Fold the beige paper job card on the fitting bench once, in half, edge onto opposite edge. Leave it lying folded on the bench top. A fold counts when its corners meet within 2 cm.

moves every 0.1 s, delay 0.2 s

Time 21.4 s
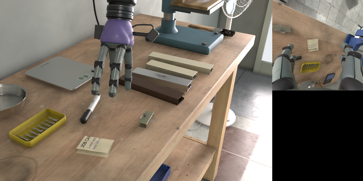C530 R492591401491591460482459411126t518426647i518574646m482574646r482426646e577523406

hold
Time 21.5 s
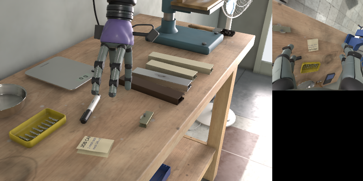C530 R492591401491591460482459411126t518426647i518574646m482574646r482426646e577523406

done
